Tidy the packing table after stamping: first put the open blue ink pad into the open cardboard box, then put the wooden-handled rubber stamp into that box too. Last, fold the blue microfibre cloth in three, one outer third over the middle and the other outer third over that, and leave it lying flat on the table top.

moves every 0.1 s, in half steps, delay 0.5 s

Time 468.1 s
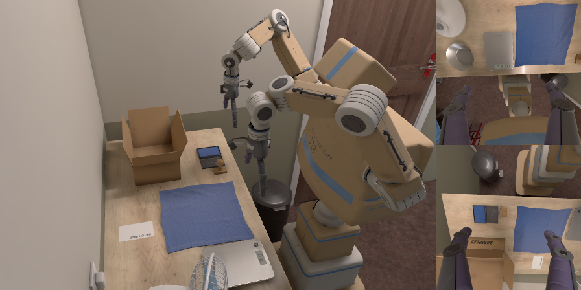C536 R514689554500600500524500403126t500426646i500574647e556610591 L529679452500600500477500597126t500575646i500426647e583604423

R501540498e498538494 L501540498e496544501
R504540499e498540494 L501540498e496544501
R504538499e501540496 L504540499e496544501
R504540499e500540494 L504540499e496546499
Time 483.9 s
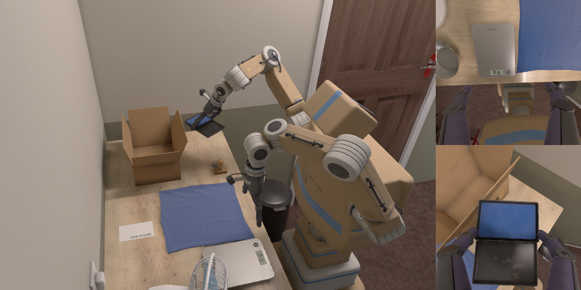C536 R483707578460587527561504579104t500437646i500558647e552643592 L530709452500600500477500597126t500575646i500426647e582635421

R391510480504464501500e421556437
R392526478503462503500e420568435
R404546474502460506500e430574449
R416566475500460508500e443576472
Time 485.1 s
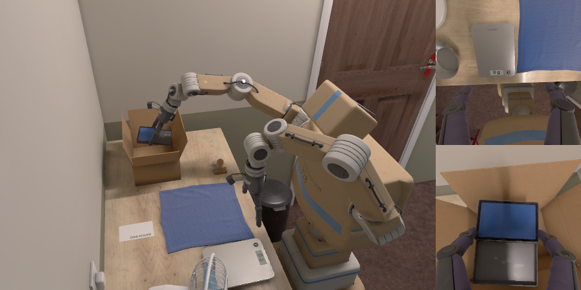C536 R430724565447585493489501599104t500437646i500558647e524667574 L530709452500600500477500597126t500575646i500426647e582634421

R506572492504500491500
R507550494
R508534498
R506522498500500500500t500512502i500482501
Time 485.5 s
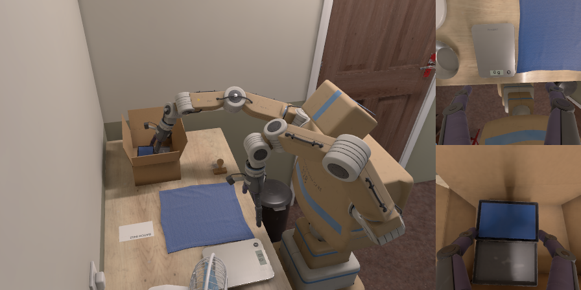C536 R429747562455589492483501599104t500437646i500558647e518681566 L529709452500600500477500597126t500575646i500426647e582634421

R508510498t500503501i500496501
Rt500499500i500502500
Rt500497500i500503500
Rt500495500i500506500
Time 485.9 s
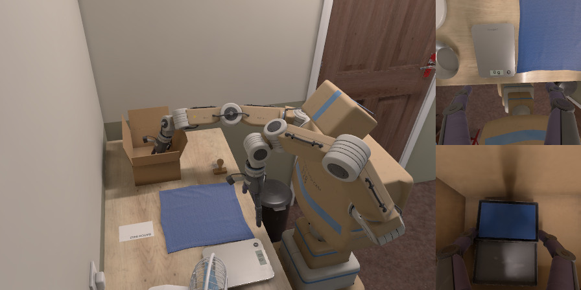C536 R428759561459591493483500599104t500437646i500558647e516691561 L529709452500600500477500597126t500575646i500426647e582634421

R507498502i500507500
Rt500499500i500507500
hold
Rt500501500
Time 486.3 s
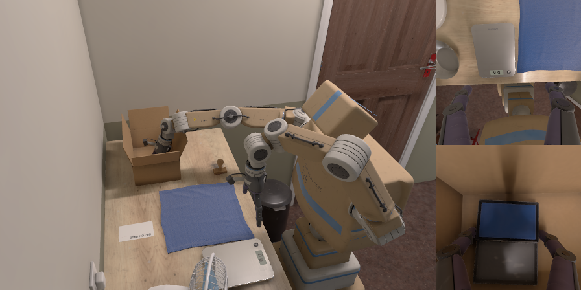C536 R429761561460591493483500599109t500435646i500560647e516693560 L530709452500600500477500597126t500575646i500426647e582634421

Ri500501499
R508492500t500503500i500499500
R508478500t500507501i500492502
R512458505t500510502i500486504
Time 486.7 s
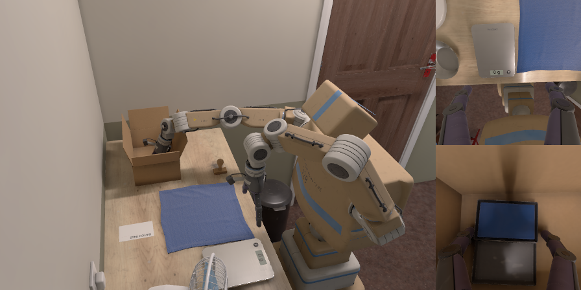C536 R428761561460591493483500599120t500432646i500568647e516693560 L529709452500600500477500597126t500575646i500426647e582634421

R518434514499502502500t500498500i500500499
R529420523496506501500i500505498
R543412536496508501500
R552410540497512503500t500498499i500503499
R558404530497518505500
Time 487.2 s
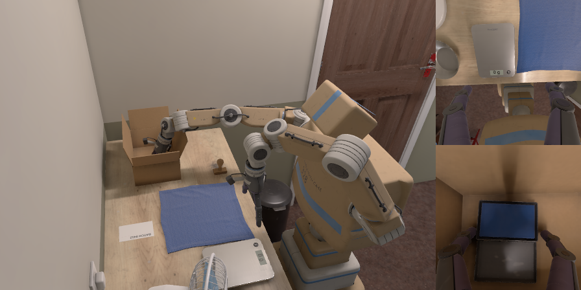C536 R429757562460591493483500599107t500438647i500562649e516690561 L529709452500600500477500597126t500575646i500426647e582634421

R557404511500524506500
R555400489502530508500
R553404473505534509500
R555410464505538509500
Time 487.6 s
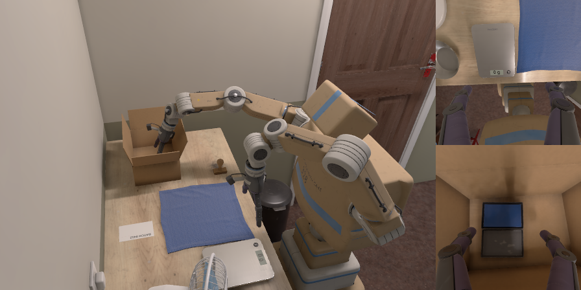C536 R435740569457590493489502599116t500433646i500566647e522674577 L529709452500600500477500597126t500575646i500426647e582634421

R562416460506540509500t500510500i500492500e522444465
R572430462506538507500t500514500i500488500e530436457
R584444467505538505500i500488500e537432455
R597464476504536501500i500488500e545436461
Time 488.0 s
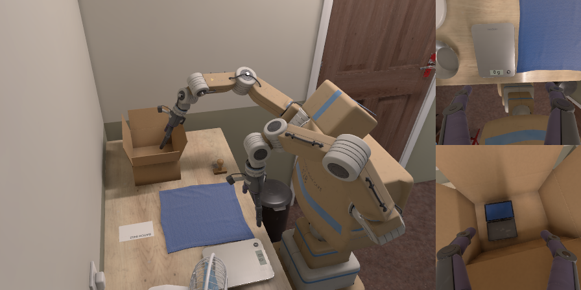C536 R446721568451587503508501600116t500433646i500566647e531661585 L530709452500600500477500597126t500575646i500426647e582634421

R605482482501536498500t500503500i500488500e548440464
R610504486499538496500t500503500i500488500e545450467
R607520489498540494500t500506500i500488500e535462468
R601540489498540494500t500508500i500488500e519478470
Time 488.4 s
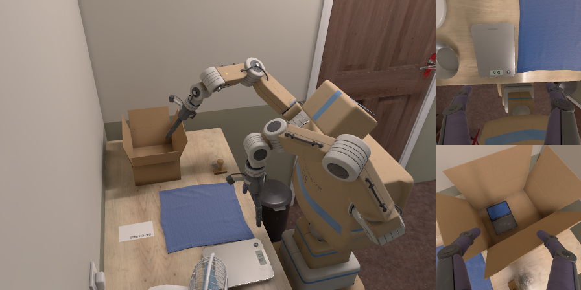C536 R460706562448583519534499594093t500446646i500556647e538649580 L530709452500600500477500597126t500575646i500426647e582635421

R591554490496538495500t500509500i500495500e505490472
R580568490495538495500t500508500i500495500e496496470
R575576492495538495500t500508500e484504471
R567580494495532495500t500503500i500492499
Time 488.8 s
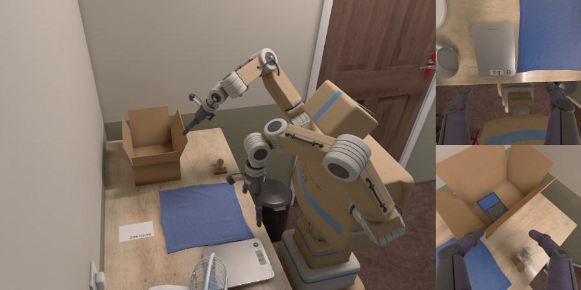C536 R481706559455584532556499583074t500450646i500542647e548638575 L530709452500600500477500597126t500575646i500426647e582635421

R555580495497526497500t500501500i500499500
R534564497498516499500t500505499i500494499
R518542497498508499500t500514497i500484496
R508520498t500503500i500502500
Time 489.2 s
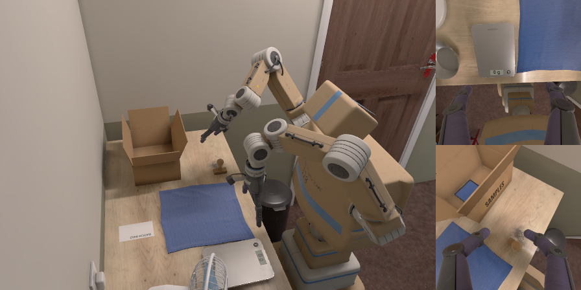C536 R498719558466585540576500565056t500461646i500534647e548636570 L530709452500600500477500597126t500575646i500426647e582635421

hold
hold
hold
hold
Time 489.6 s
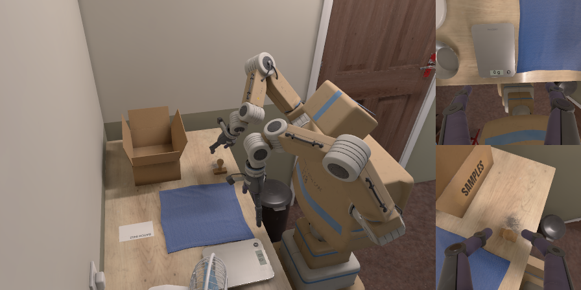C536 R505733557472586542583500555041t500468645i500526645e542641567 L529709452500600500477500597126t500575646i500426647e582635421

hold
R503516497
R503536497
R502550499
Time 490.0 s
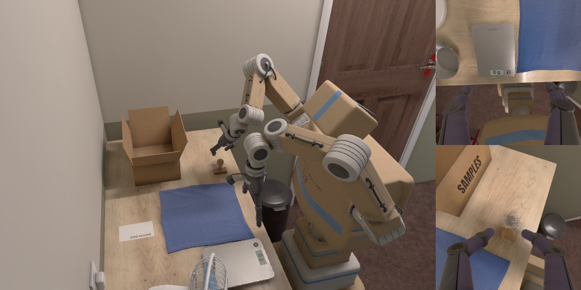C536 R505734557473587542584500555049t500467646i500532646e541642567 L530709452500600500477500597126t500575646i500426647e582635421

R502552499
R502548499
R503538497e480522479
R504520499e489512484
Re494506493
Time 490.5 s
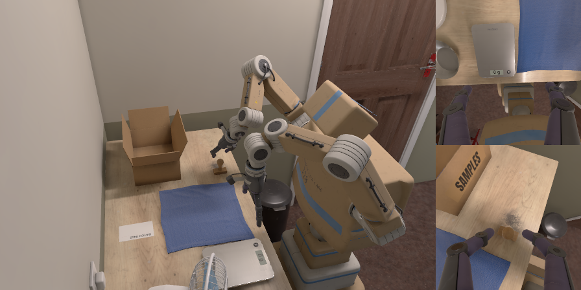C536 R505739557473587542584500555049t500467646i500532646e537645566 L530709452500600500477500597126t500575646i500426647e582635421

R502498499500500500500
Rt500506500i500495500
Rt500512500i500489500
R504496499t500512500i500488500
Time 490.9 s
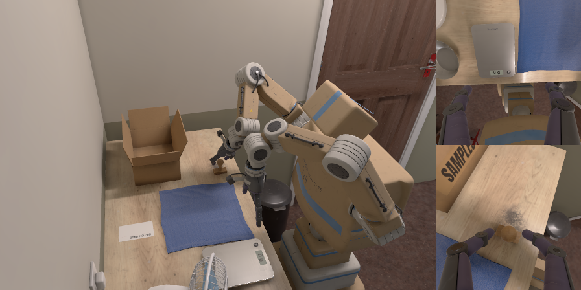C536 R505749557473587542584500555049t500467646i500532646e533649562 L529709452500600500477500597126t500575646i500426647e582634421

Rt500504500i500496500
Rt500507498i500490497
Rt500516494i500476491
Rt500525488i500464482
